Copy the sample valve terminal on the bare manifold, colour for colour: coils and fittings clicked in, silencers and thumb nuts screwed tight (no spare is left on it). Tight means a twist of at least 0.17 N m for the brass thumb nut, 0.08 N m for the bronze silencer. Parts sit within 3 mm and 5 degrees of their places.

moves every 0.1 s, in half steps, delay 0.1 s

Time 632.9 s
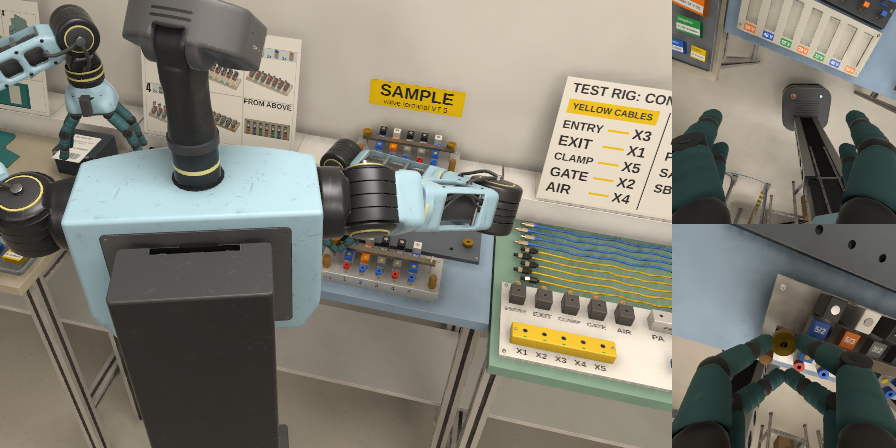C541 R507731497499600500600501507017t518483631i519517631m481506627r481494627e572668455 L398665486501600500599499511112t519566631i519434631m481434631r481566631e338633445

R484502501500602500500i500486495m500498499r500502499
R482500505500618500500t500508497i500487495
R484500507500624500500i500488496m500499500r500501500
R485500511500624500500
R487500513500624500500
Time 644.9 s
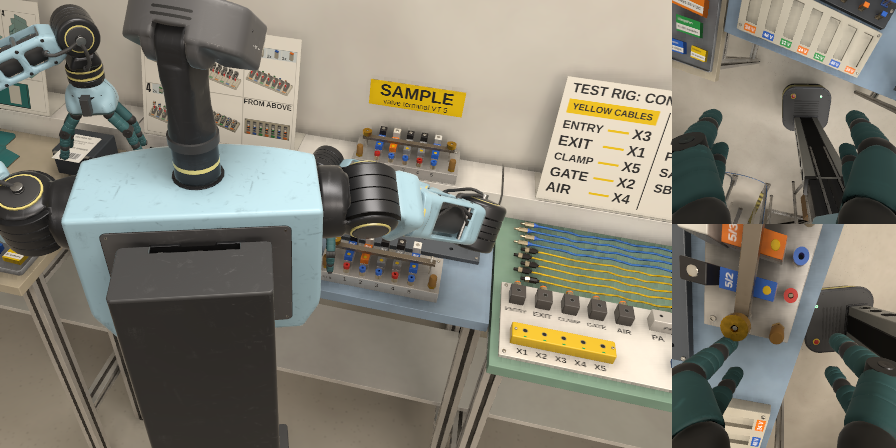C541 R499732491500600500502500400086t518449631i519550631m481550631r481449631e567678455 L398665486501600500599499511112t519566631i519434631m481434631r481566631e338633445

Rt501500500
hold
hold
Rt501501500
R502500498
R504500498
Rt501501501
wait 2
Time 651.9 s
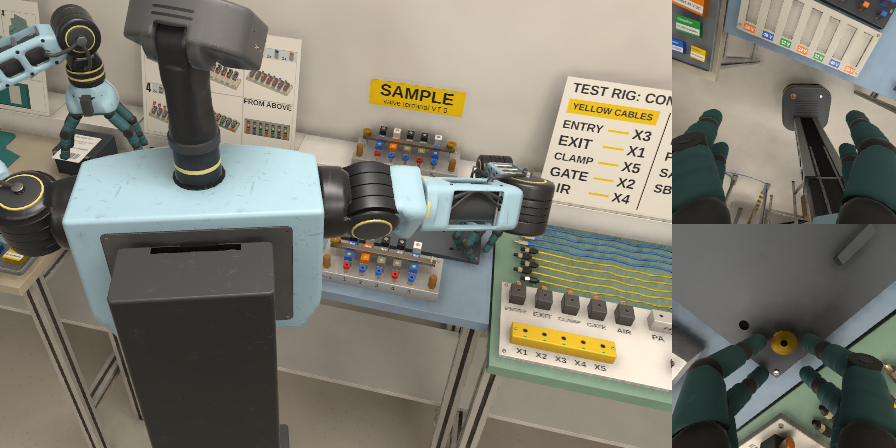C541 R589746512499600500585501552029t518478631i519522631m481523631r481477631e580658443 L399665486501600500599499511112t519566631i519434631m481434631r481566631e338633445

Rt500505500i500496500m500495500r500505500
Rt500505500i500496500m500495500r500504500
Rt500502500i500496500r500504500
Rt500502499i500496499m500497499r500503499
Rt500506497i500491497m500494497r500507497
Ri500490496m500493497r500507497
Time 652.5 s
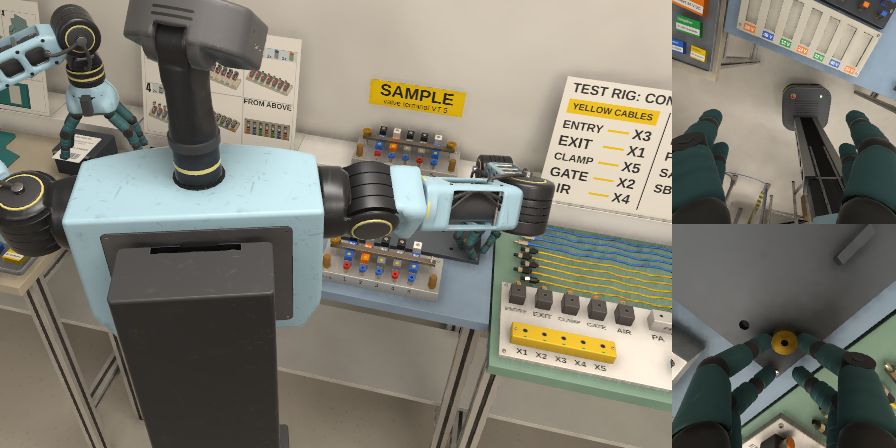C541 R589746512499600500585501552021t518482631i519519631m481516631r481484631e580658443 L399665486501600500599499511112t519566631i519434631m481434631r481566631e338633445

Rt500507498i500489497m500493498r500507498
hold
Ri500490497
hold
hold
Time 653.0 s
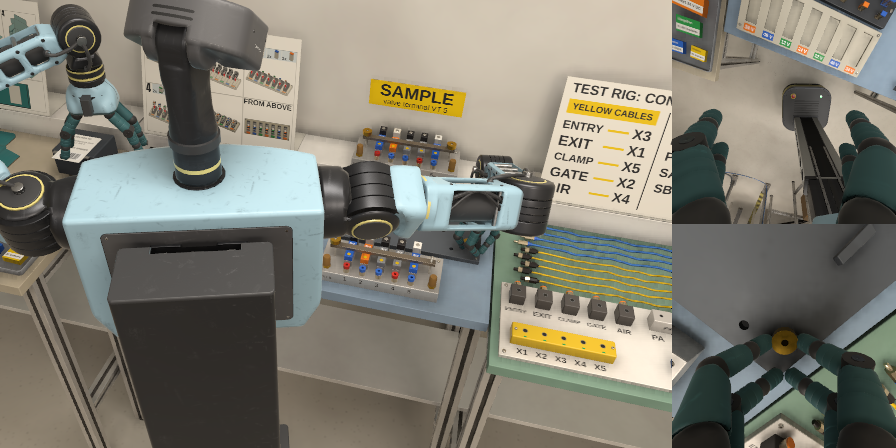C541 R589746512499600500585501552019t518483631i519518631m481508628r481492628e580658443 L399665486501600500599499511112t519566631i519434631m481434631r481566631e338633445

R498492498
R498482498
R498464498
R498448496500498500500
R491428489500490500500
R485416477500480500500
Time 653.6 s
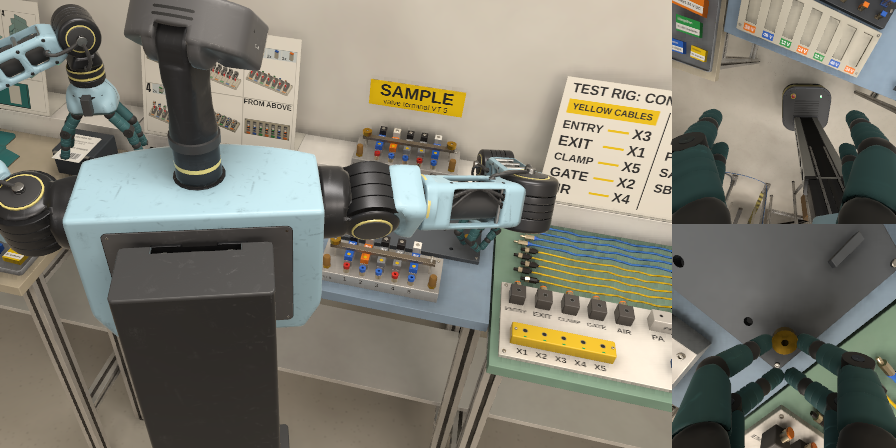C541 R589741512499600500585501552019t518483631i519518631m481508628r481492628e581655442 L399665486501600500599499511112t519566631i519434631m481434631r481566631e338633445

R467418458500464500500
R450428443500450500500
R434452428498436500500e500408460
R423472420498430500500e496422460
R421488423498430502500
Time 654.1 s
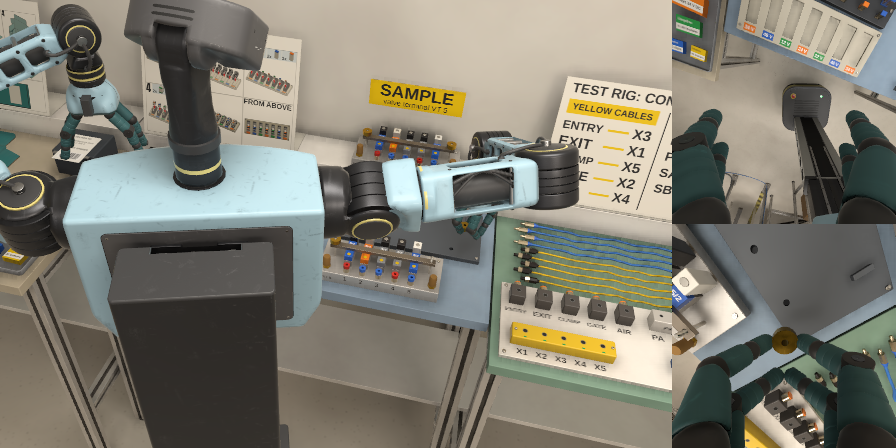C541 R582726504501600501567499574019t518483631i519518631m481508628r481492628e583636435 L399665486501600500599499511112t519566631i519434631m481434631r481566631e338633445

R426496428498434502500
R436502440498444502500
R447504451498454502500
R464510466498470502500
R481512479498484502500
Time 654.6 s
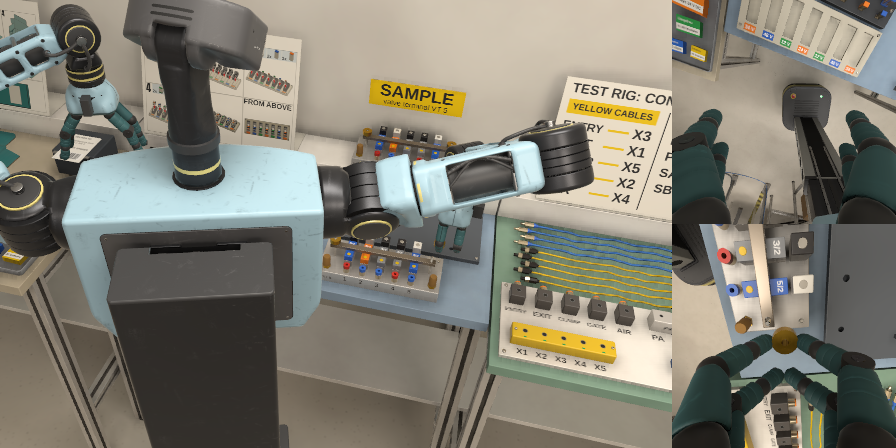C541 R567725490501600500528499596019t518483631i519518631m481508628r481492628e581625429 L399665486501600500599499511112t519566631i519434631m481434631r481566631e338633445

hold
R498506494
hold
hold
hold
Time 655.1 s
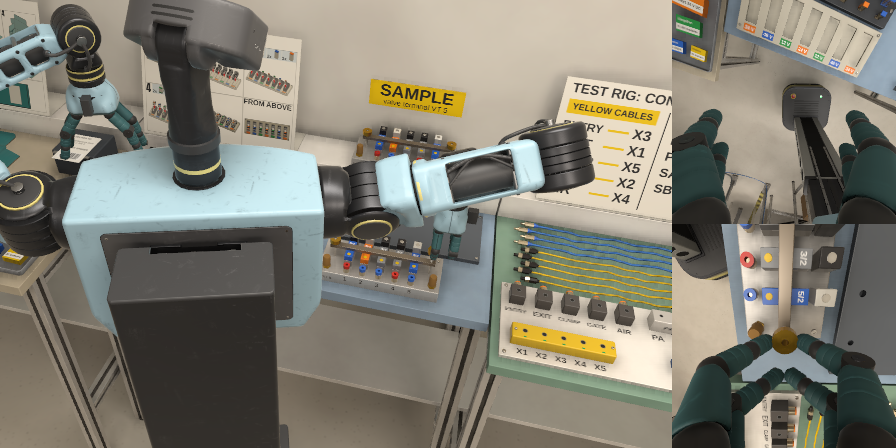C541 R565727487500600499521501598019t518483631i519518631m481508628r481492628e581625429 L399665486501600500599499511112t519566631i519434631m481434631r481566631e338633445

R500500498
R500504500
R500506500i500489496
R500508498
R500508498
R498508498
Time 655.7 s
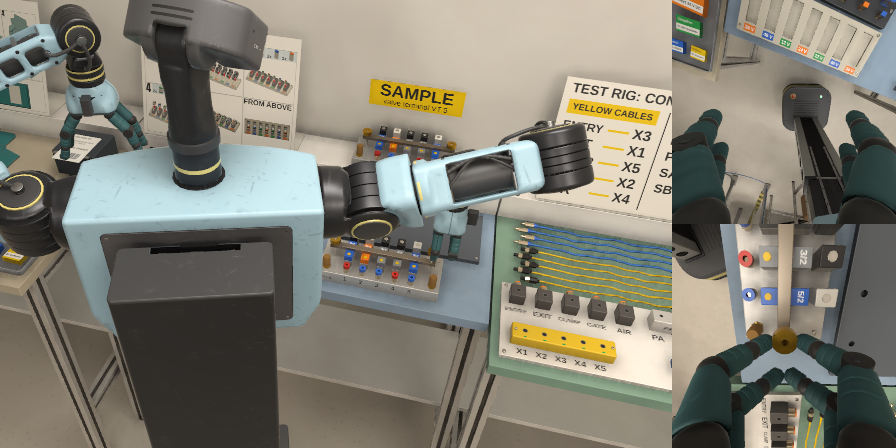C541 R565728487500600499521501598019t518483631i519518631m481508628r481492628e581625430 L399665486501600500599499511112t519566631i519434631m481434631r481566631e338633445

hold
R498502498
hold
hold
hold
R500502498t500507498i500487495m500498499r500502499
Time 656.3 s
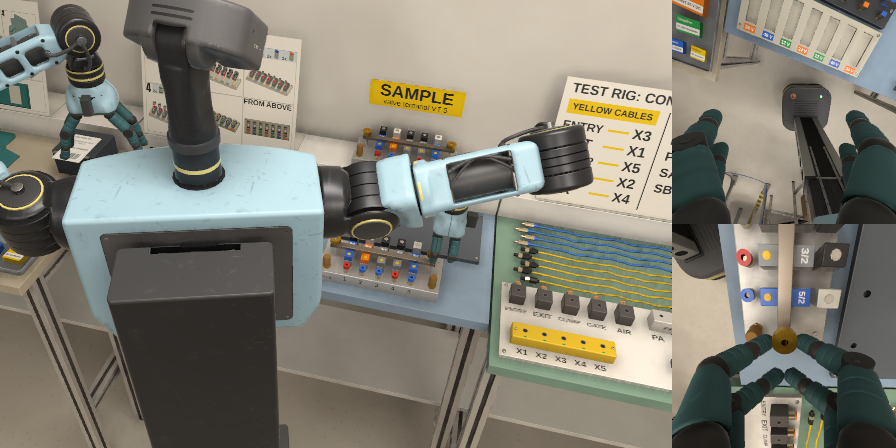C541 R565729487500600499521501598019t518483631i519518631m481508628r481492628e582626430 L399665486501600500599499511112t519566631i519434631m481434631r481566631e338633445

R500506498t500510497i500483494m500495498r500505498
R500508498i500483493m500494497r500506497
R500508498t500511496i500482493m500494497
R498506496502506500500i500483494m500495498r500505498
R498502494502516500500
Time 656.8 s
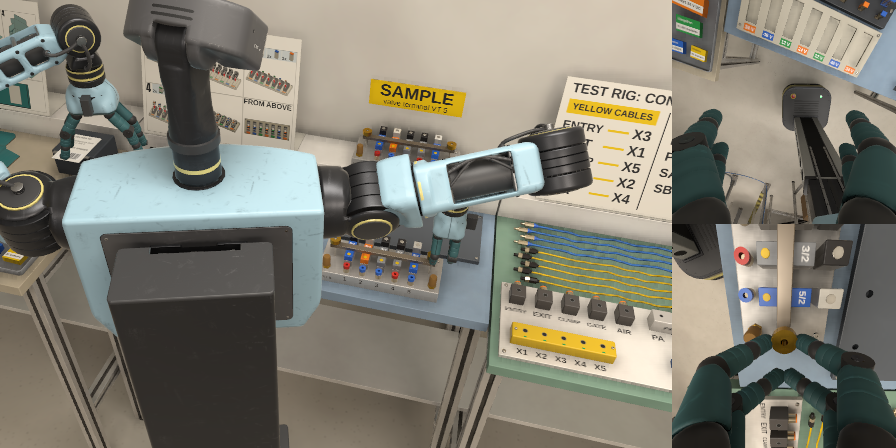C541 R565731487500600499521501598018t518483631i519517631m481506627r481494627e582627431 L399665486501600500599499511112t519566631i519434631m481434631r481566631e338633445

R496500492500532500500t500510497i500485494m500497499r500503499
R495500490500548500500
R493500488500572500500
R491500487500594500500t500509497i500486495m500497499r500503499
R487500485500606500500m500498499r500502499
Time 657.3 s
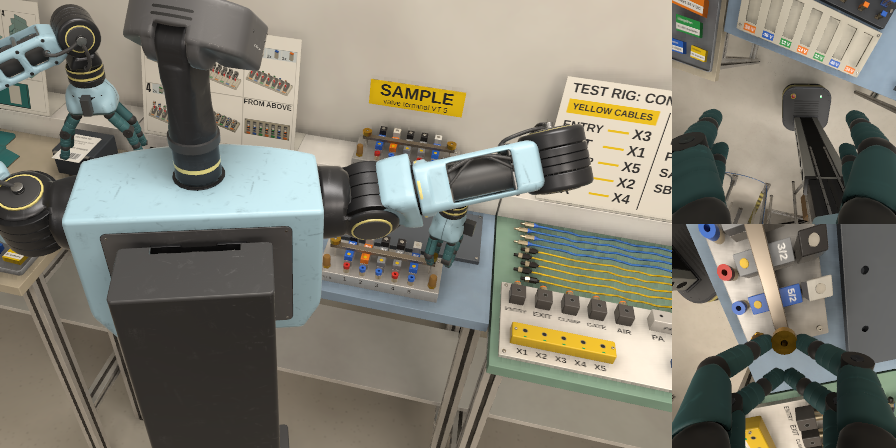C541 R564731486500600500552500585018t518483631i519517631m481506628r481493628e582626430 L399665486501600500599499511112t519566631i519434631m481434631r481566631e338633445

R485500487500612500500t501508497i500487495
R483500489500614500500m500499499r500501499
R483498491500614500500t501508498i500488496
R482498493500614500500i500487495m500498499r500502499
R482500497500606500500t500510497i500486495m500496499r500504499
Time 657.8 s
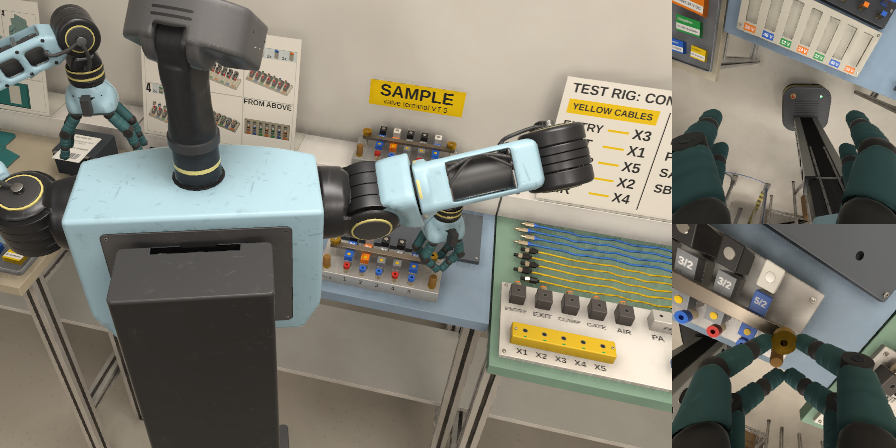C541 R560731484500600500598500518018t519483631i519517631m481507628r481493627e581625430 L399665486501600500599499511112t519566631i519434631m481434631r481566631e338633445

R488500499500576500500m500497499r500503499
R494500498t500507497i500490496m500498499r500502499
Rt500502500i500497499m500500499r500501500
R502500498t500499500i500501500m500501500r500499500
R508500498t500497500i500503500m500503500r500497500
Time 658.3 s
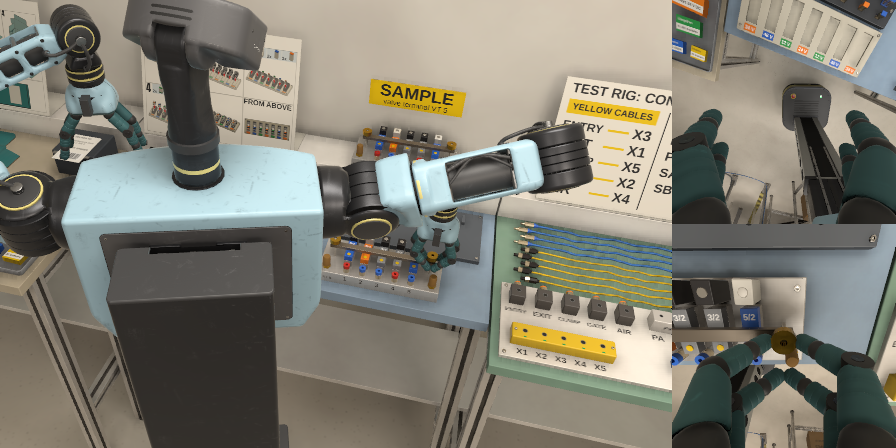C541 R558731484500600500597500477019t519482632i519517631m481507628r481493628e582626430 L398665486501600500599499511112t519566631i519434631m481434631r481566631e338633445

R516500497t500499500i500501500m500501500r500499500
R524500495t500499500i500502500m500502500r500497500
R530500492t500496499i500506500m500509501r500491501
R533500490t500485499i500518501m500523503r500477503
R538502492t500474497i500529500m500535503r500465503
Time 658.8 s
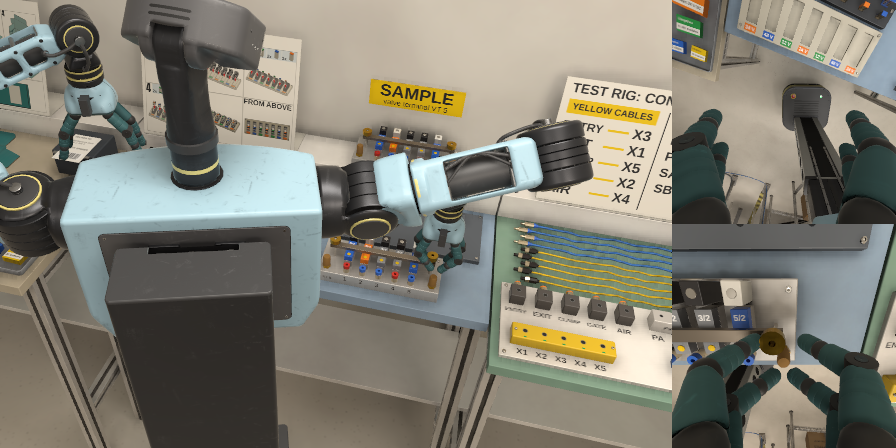C541 R561731483500600500597501477036t518470632i519522631m481513628r481487628e581625430 L398666486501600500599499511112t519566631i519434631m481434631r481566631e338633445

R540502502t500473496i500526500m500533502r500467502
R541502512t500478495
R535498516t500495500m500512500
R531498512t500506502r500495500
R526498498t500509503
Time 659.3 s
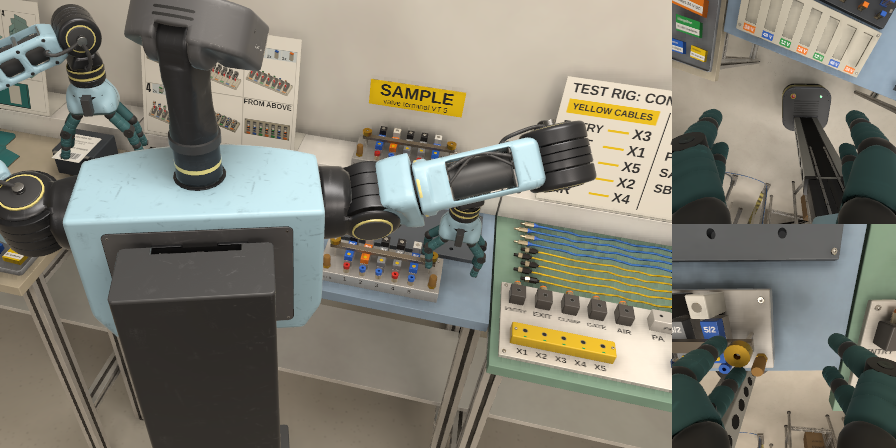C541 R570732485499600500597501477092t518441629i519550631m481549631r481452631e581624429 L399665486501600500599499511112t519566631i519434631m481434631r481566631e338633445

R523498487t500508502
R518500473t500507502
R510500463t500507502
R497500456t499506501
R485500453498498500500
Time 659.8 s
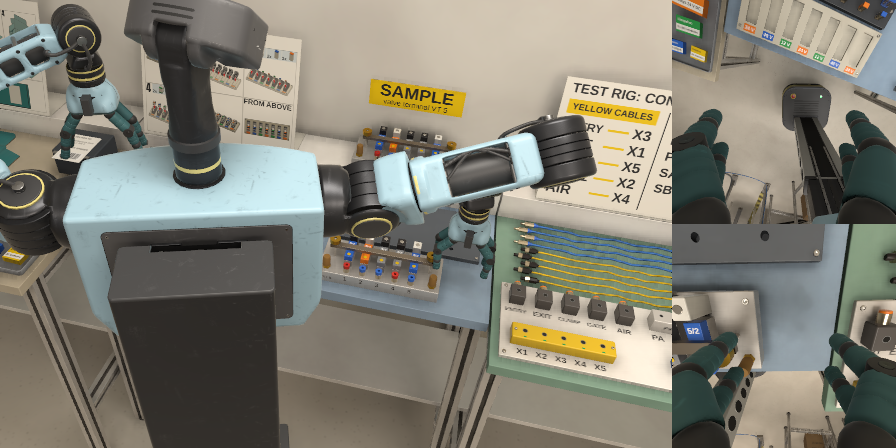C541 R574731483500600501597501475083t521451632i519550631m481550631r481450631e581622428 L399666487501600500599499511112t519566631i519434631m481434631r481566631e338632445

R474500462
R468498476t498496499e500500492
R470500496t499495499e502508500
R475500512
R481500523t500497500
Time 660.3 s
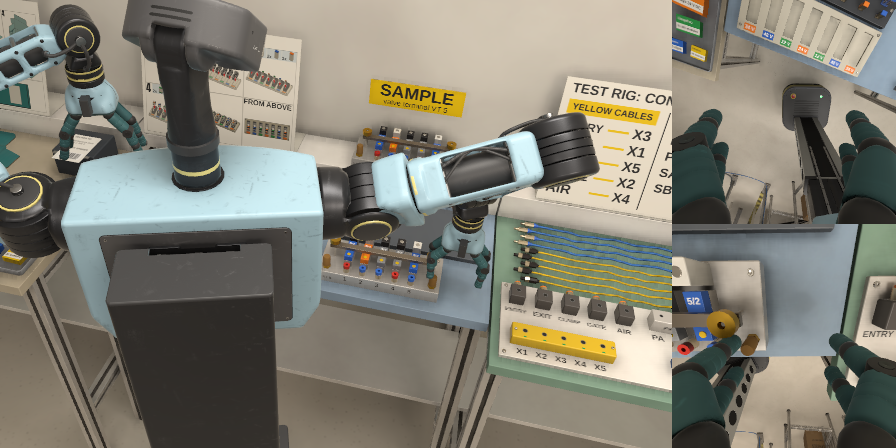C541 R569732477500600500597500476083t518452631i519550631m481550631r481450631e580620426 L398665486501600500599499511112t519566631i519434631m481434631r481566631e338633445

R490498531t501497500
R502498538
R514498539
R524498531t502503500
R531498516
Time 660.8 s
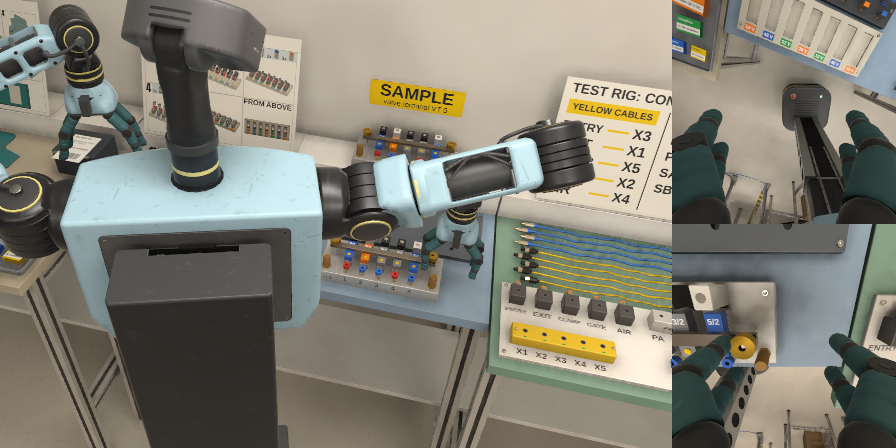C541 R568731484499600500597500477090t518445631i519550631m481550631r481450631e581624429 L398666486501600500599499511112t519566631i519434631m481434631r481566631e338633445

R530498500t501506501
R525498484
R516500473t500504501
R506500466t499503500
R494500460
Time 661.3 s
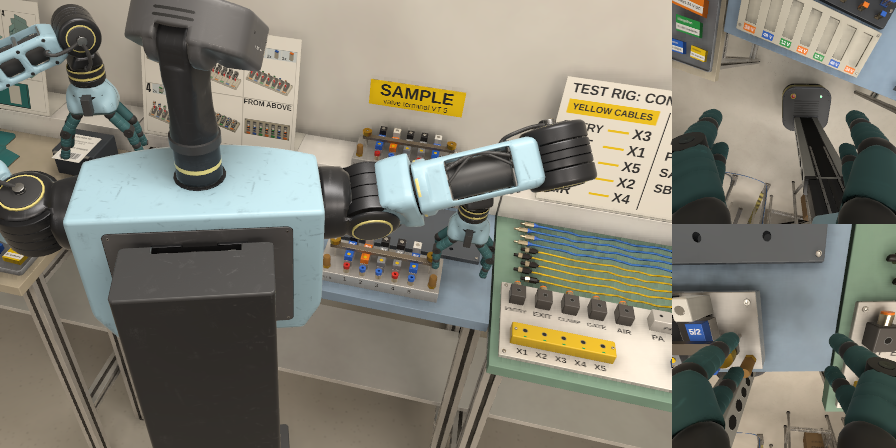C541 R574732484499600500597501476083t521451632i519550631m481550631r481450631e581624428 L399665486501600500599499511112t519566631i519434631m481434631r481566631e338633445

R482498459
R474498468t498496500
R469498480t498494500
R470498498t499493499
R473500514t499492499
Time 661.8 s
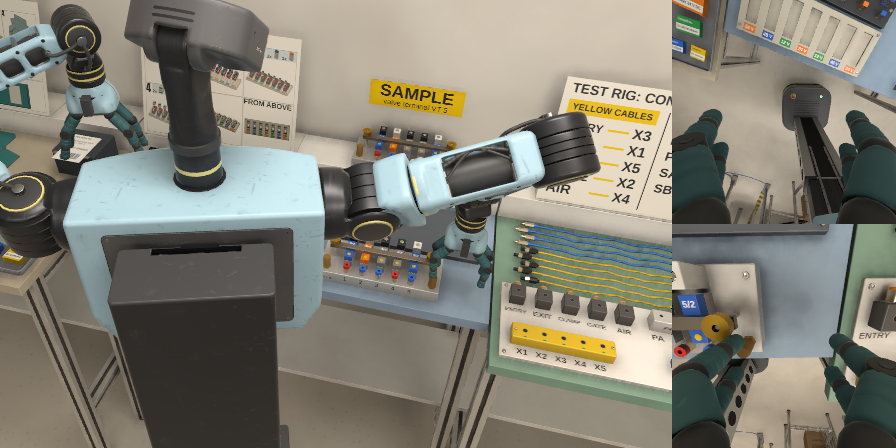C541 R571731477500600500597500476080t518454632i519550631m481550631r481450631e580620426 L399665486501600500599499511112t519566631i519434631m481434631r481566631e338633445

R479500525t500492499
R488498535t501492499
R500498538t501495499
R512498537t502499500
R522500525t502502500
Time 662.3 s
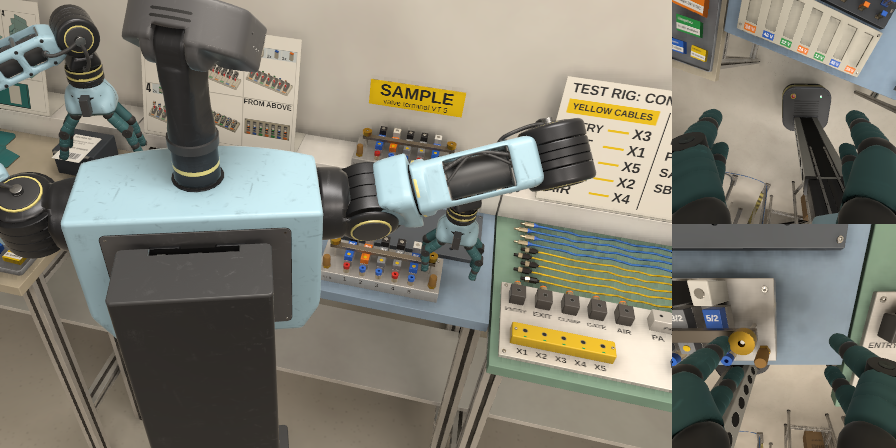C541 R568731483500600500597500477091t517444630i519550631m481550631r481450631e581623429 L398666486501600500599499511112t519566631i519434631m481434631r481566631e338633445

R527498512t501504501
R526498496t501504501
R523498485t500504501
R514498473t499503501i500499500r500501500
R506500464t499506501i500493501m500494501r500507501
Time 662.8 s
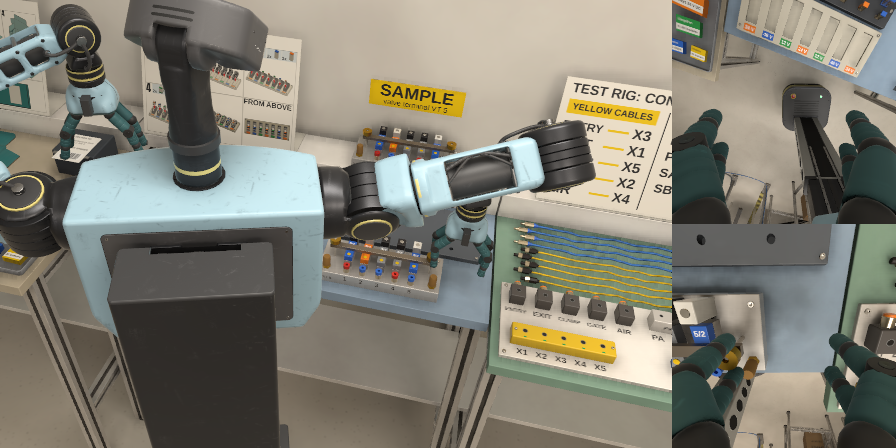C541 R573731485499600500597501476087t520447631i519550631m481550631r481450631e581624429 L399665486501600500599499511112t519566631i519434631m481434631r481566631e338633445

R495500456t499509501i500487501m500488501r500512501
R487500453t498510500i500486500m500486500r500514500
R484500461t497496499i500506499m500505499r500495499
Rt498492499i500510499r500490499
hold
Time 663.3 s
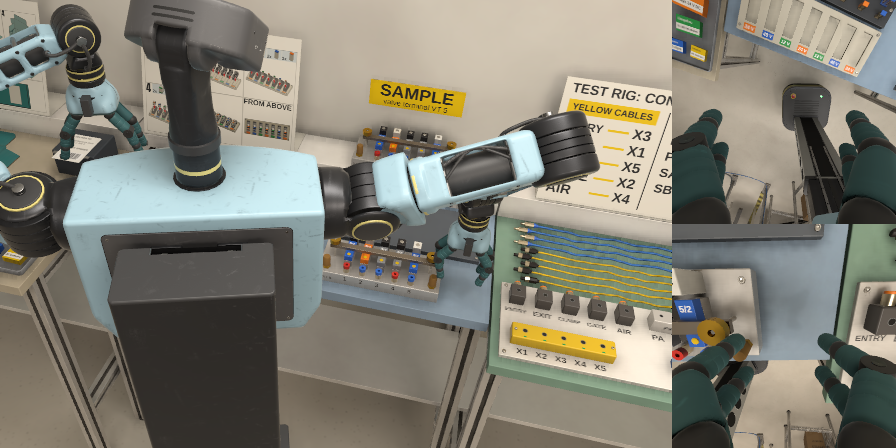C541 R573731477500600501597501476073t519454631i519543632m481543632r481457632e580619427 L399665485501600500599499511112t519566631i519434631m481434631r481566631e338633445

Rt500498500
hold
R498500500t501498500
R488500497
R478500497t501498500
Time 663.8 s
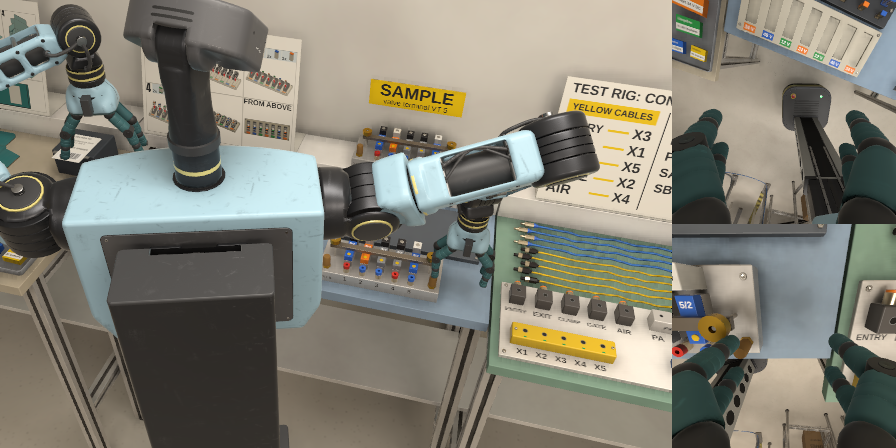C541 R572731477499600500597501477083t518451631i519550631m481550631r481450631e579619427 L399665486501600500599499511112t519566631i519434631m481434631r481566631e338633445

R472500502t501497500
R473500512
R477500523t501495499
R486500535
R500498540t502497499
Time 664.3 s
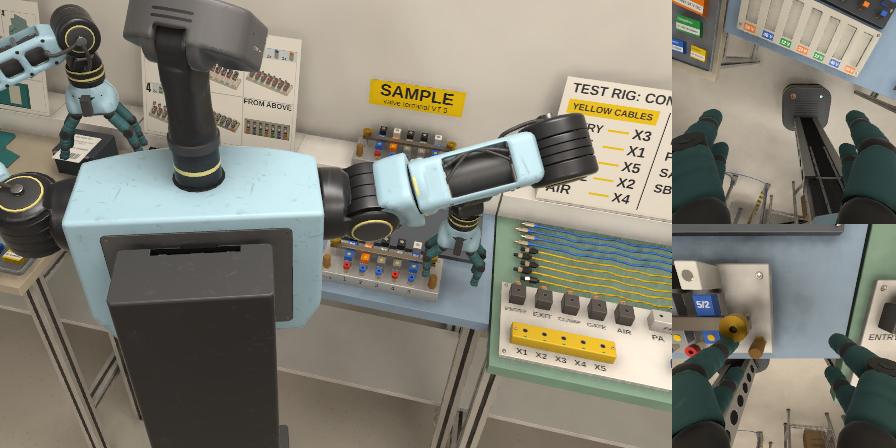C541 R567732479500600500597500477086t518448631i519550631m481550631r481450631e580621428 L399665486501600500599499511112t519566631i519434631m481434631r481566631e338633445

R512498537
R524498527t501502501
R529498514t500503501
R528498498t500504501
R523498485t499503500
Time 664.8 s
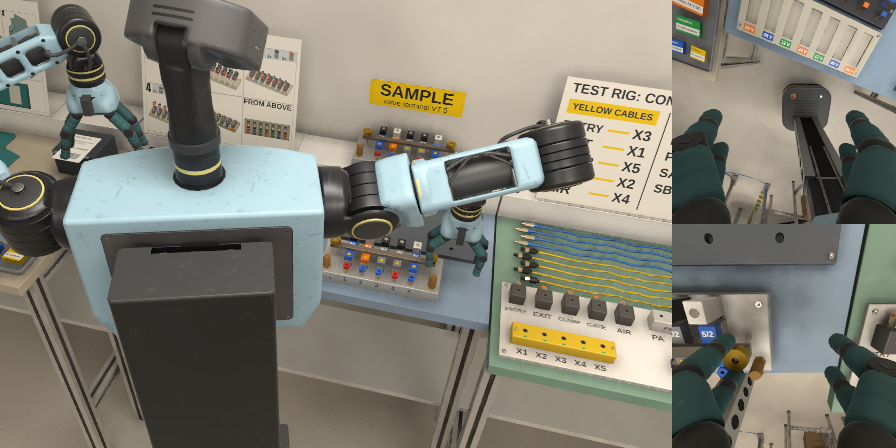C541 R571732486499600500597501477087t520447631i519550631m481550631r481450631e581625430 L399665486501600500599499511112t519566631i519434631m481434631r481566631e338633445

R514498473
R506498464
R493498458t498501500
R483498453t498501500
R472498460t498497500
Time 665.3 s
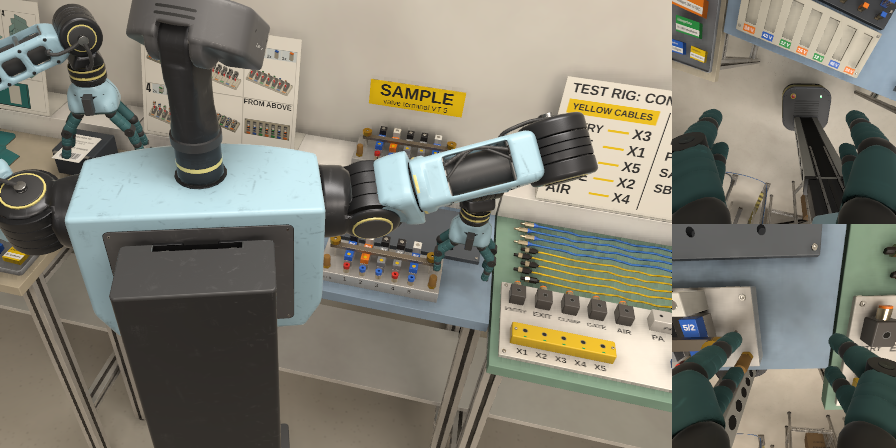C541 R574732481500600501597501475079t520455631i519550631m481550631r481449631e580621428 L399666487501600499599499511112t519566631i519434631m481434631r481566631e338633445

R467498478t497494500
R468498498t498493499
R473500514t499494499
R481502525
R490502531
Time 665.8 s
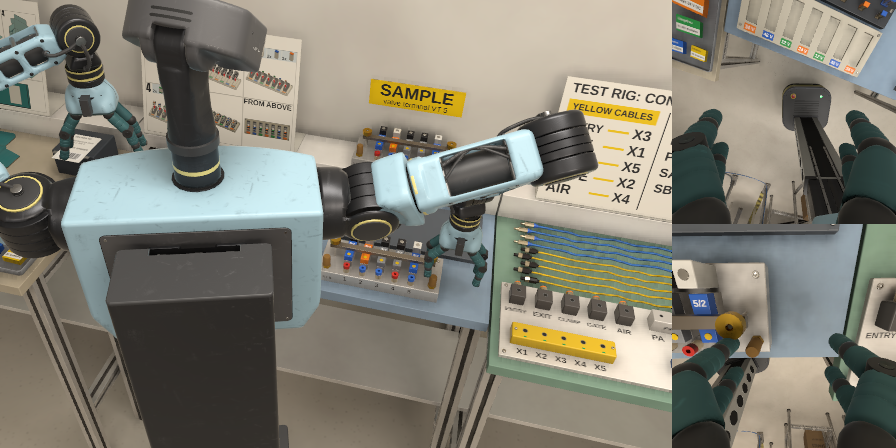C541 R568732478500600500597500476084t517450631i519550631m481550631r481449631e580620427 L398666486501600500599499511112t519566631i519434631m481434631r481566631e338633445

R502500534
R512498533
R522500527t501502501
R527500516t501504501
R528500498t501505501
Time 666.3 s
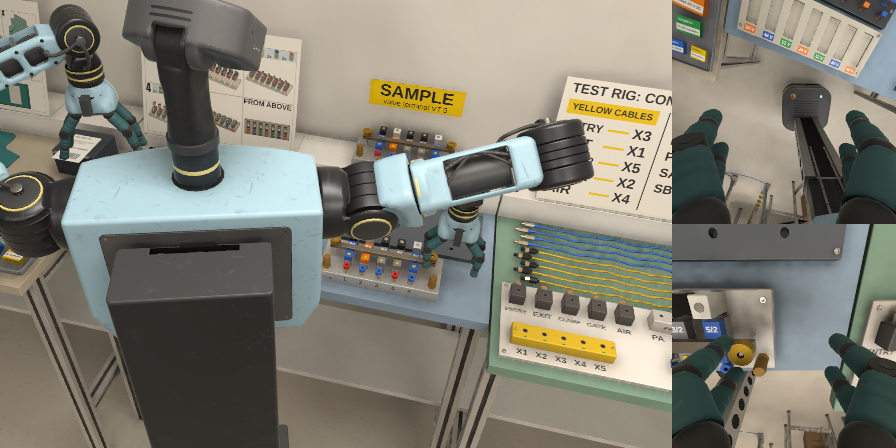C541 R569732485499600500597501477089t518445630i519550631m481550631r481449631e581624430 L398666486501600500599499511112t519566631i519434631m481434631r481566631e338633445

R525498484t501506501
R518498471
R508498463t500505501
R495496456t499504501
R483498455t499502500
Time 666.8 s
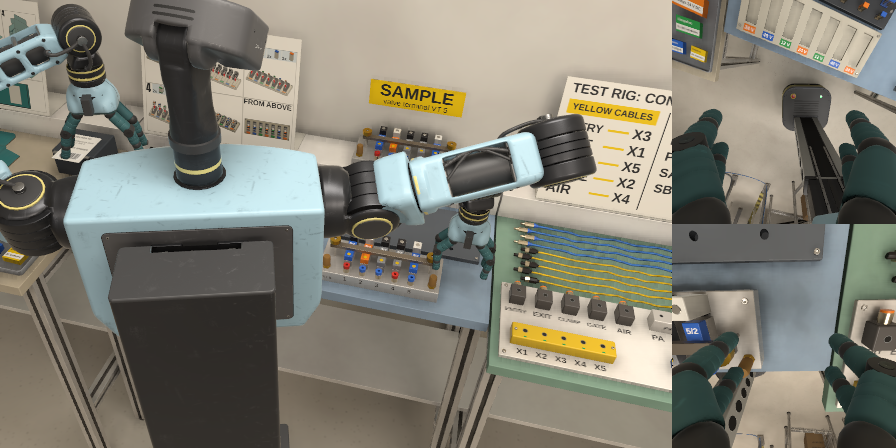C541 R574732483500600501597501475082t521452631i519550631m481550631r481449631e580622429 L399666487501600499599499511112t519566631i519434631m481434631r481566631e338633445

R474498464t498498500
R469498480t498495499
R468498498t498494499
R473500514t498494499
R481498525
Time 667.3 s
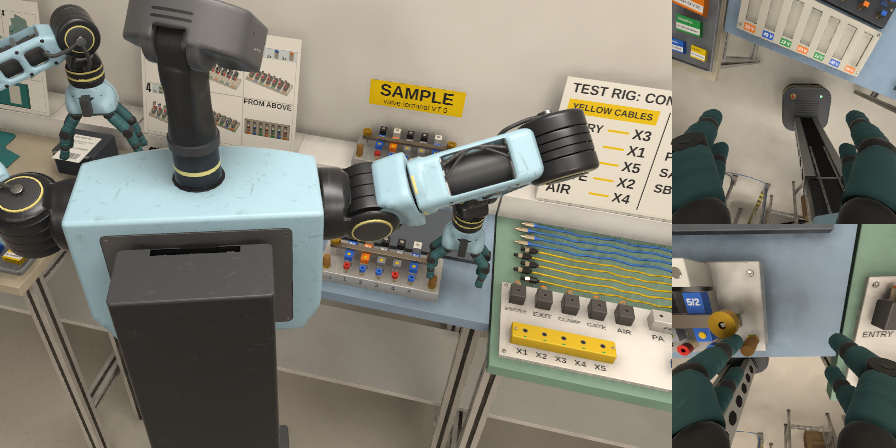C541 R569731477500600500597500476080t518454632i519550631m481550631r481449631e579619427 L399665486501600500599499511112t519566631i519434631m481434631r481566631e338633445

R490498533t500494499
R502498538t501495499
R512500537
R522500527t502502501
R529500514t502504501
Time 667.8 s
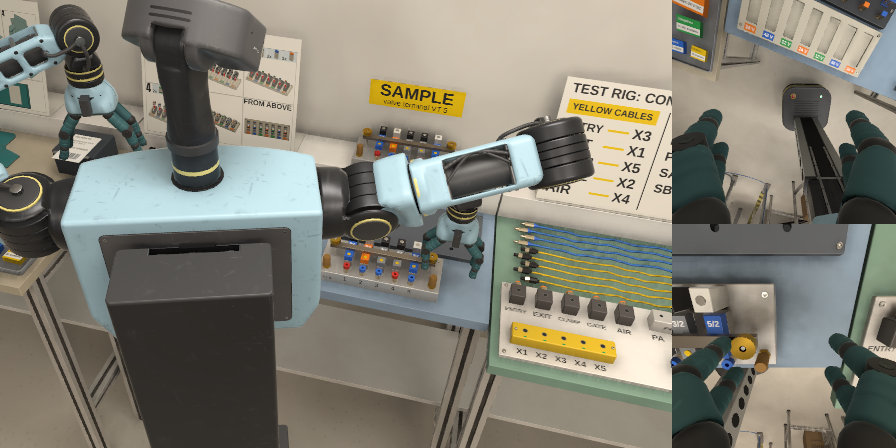C541 R568732484500600500597500477090t517444630i519550631m481550631r481449631e581623430 L398666486501600500599499511112t519566631i519434631m481434631r481566631e338633445

R528498498t502504501
R525498484t501505501
R516496473
R506498466t500504501e497486482
R494498460e495484484
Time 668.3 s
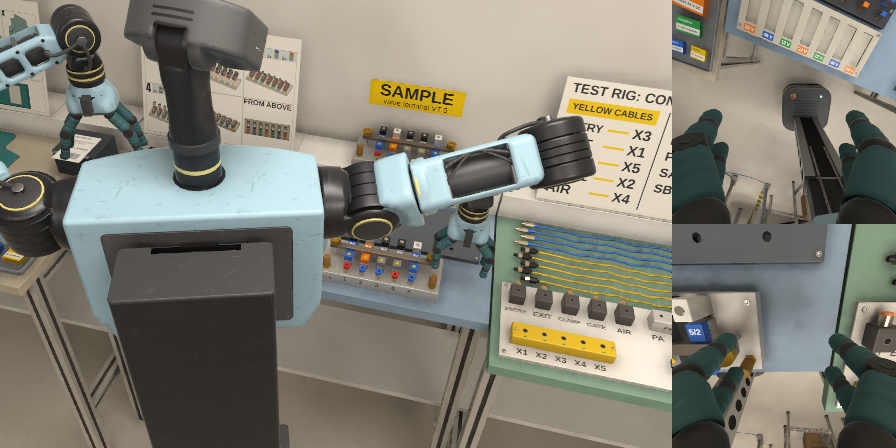C541 R574731484500600501597501476085t521449631i519550631m481550631r481449631e581623429 L399665486501600500599499511112t519566631i519434631m481434631r481566631e338633445

R483500457
R474500466
R467498478t498495499
R466498496t498494499
R471500512t498492498
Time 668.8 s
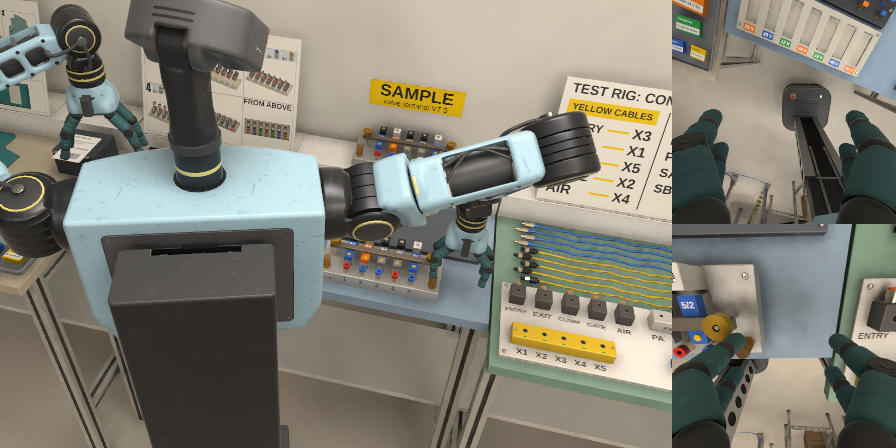C541 R571731477500600500597500476078t519456632i519550631m481550631r481449631e580619427 L399665486501600500599499511112t519566631i519434631m481434631r481566631e338633445

R477500525t499491498
R486500535t500490498
R496498538t501490499
R505498544
R507498542t503489499
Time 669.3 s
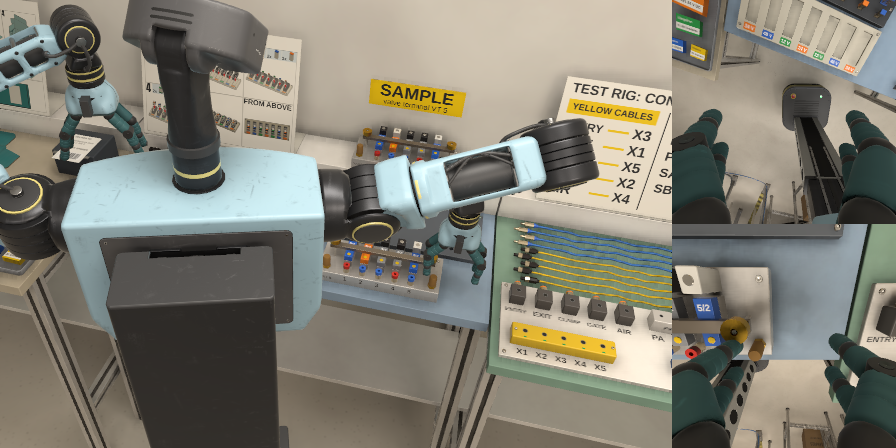C541 R568732479500600499598500478081t514453631i519550631m481550631r481449631e581622428 L399665485501600500599499511112t519566631i519434631m481434631r481566631e338633445

Rt505491498
Rt504501500
Rt502505501
Rt501506501
Rt500506501
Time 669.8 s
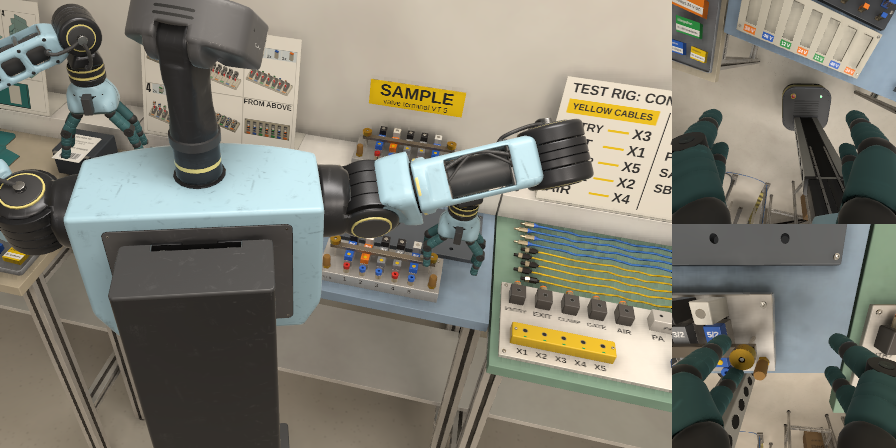C541 R569732486499600500597500477090t519444630i519550631m481550631r481449631e581625430 L399666487501600499599499511112t519566631i519434631m481434631r481566631e338633445

hold
R498500496t499504501
Rt499504501
Rt499504501
hold
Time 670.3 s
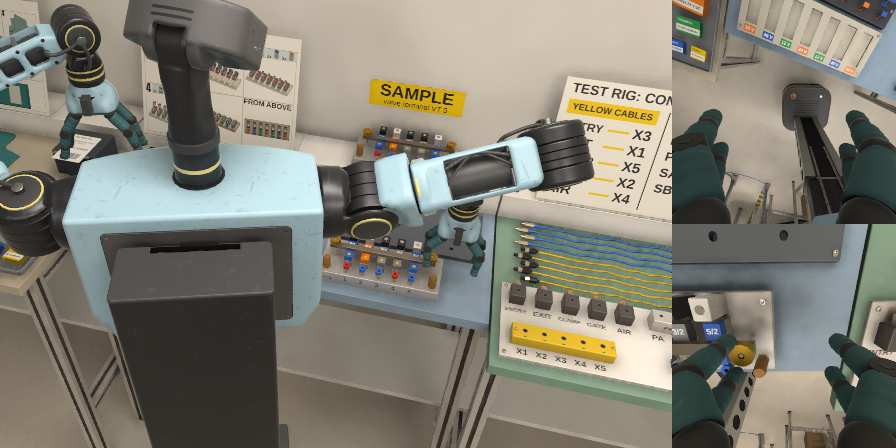C541 R569732485500600500597500476086t519448631i519550631m481550631r481449631e581624430 L399666487501600500599499511112t519566631i519434631m481434631r481566631e338633445

Rt499504501
hold
Rt499505501
R496498492500490500500t499501500i500495500m500495500r500504500
R483500491500474500500t499500500
R473500492500460500500i500488500m500488500r500511500
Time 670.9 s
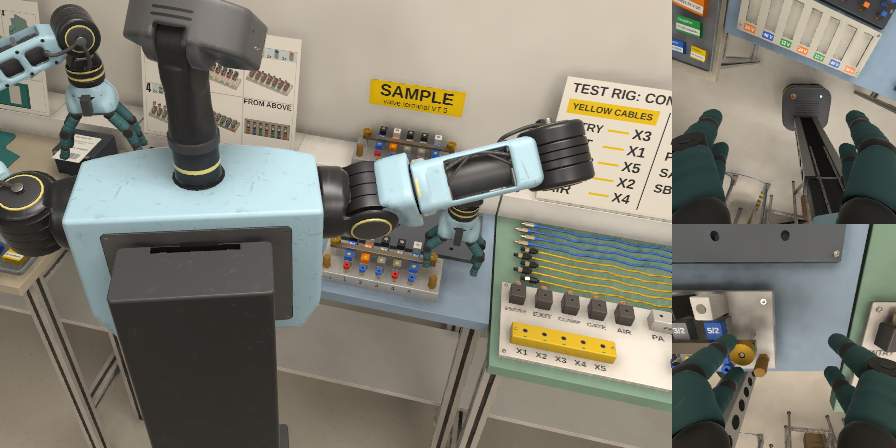C541 R569731485499600501598501478085t519448631i519548631m481549631r481451631e581624429 L399666486501600500599499511112t519566631i519434631m481434631r481566631e338633445

R467500492500452500500i500488500m500488500r500511500
R466500496500452500500i500488500m500488500r500511500
R464500496500452500500t501500500i500488500m500488500r500511500
R472500500500444500500i500489500m500488500r500512500
R488498501500428500500i500495500m500495500r500511500
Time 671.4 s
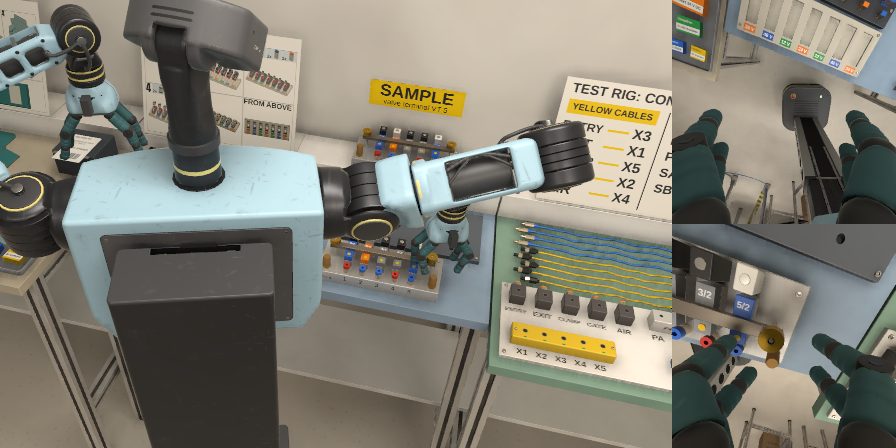C541 R562732484500600500599500513068t518448631i519532631m481533631r481465631e581625430 L399665486501600500599499511112t519566631i519434631m481434631r481566631e338633445

R504498502500416500500i500495500m500495500r500505500
R512498503500410500500t500501500i500498500
R512500505500408500500t500509501i500488497m500487497r500511497
R511500509500406500500t500504500i500497500m500497500r500503500
R506498508500424500500t500511499
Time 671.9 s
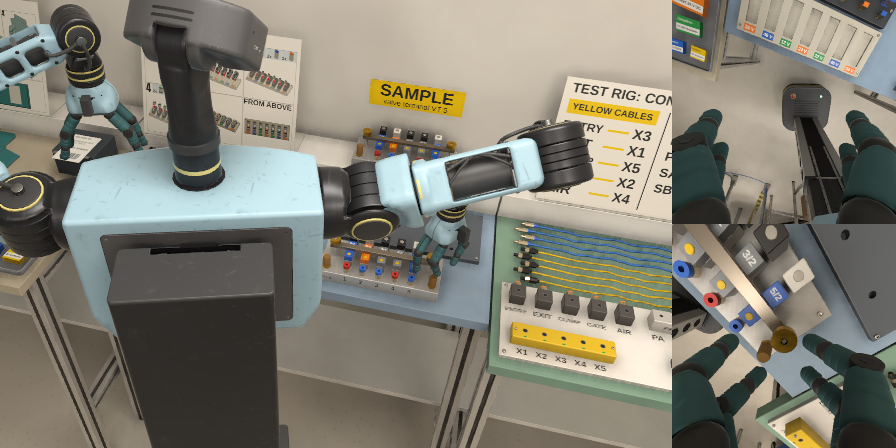C541 R563732485500600500572501570054t519452632i519523630m481522630r481477630e581625431 L399665486501600500599499511112t519566631i519434631m481434631r481566631e338633445

R502498504500454500500t500510499i500503501
R500498500t500511499
Rt500512500
Rt500512500
Rt500506499i500491497m500491497r500509497
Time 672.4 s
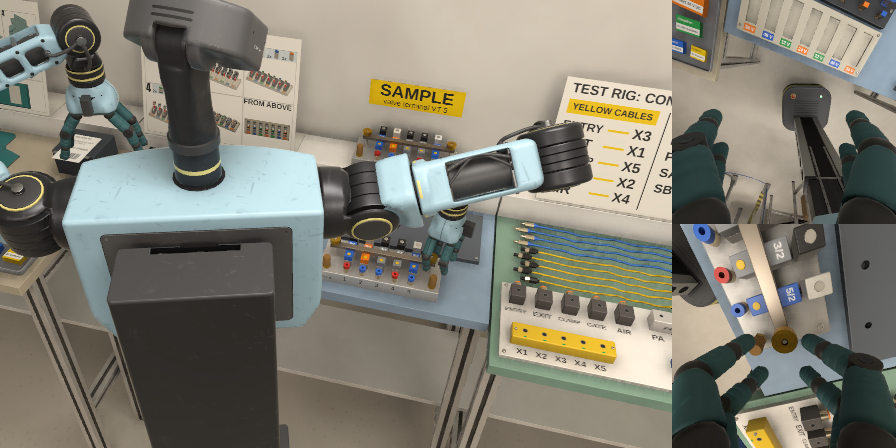C541 R564732486500600499550501586040t519468631i519524631m481524631r481476631e581626431 L399665486501600500599499511112t519566631i519434631m481434631r481566631e338633445

Rt500514496i500475491m500476490r500525490
Rt500502500i500497500m500497499r500503499
R498500500t500501501i500508502m500509502r500491502
R498500498i500511503
Rt500499501
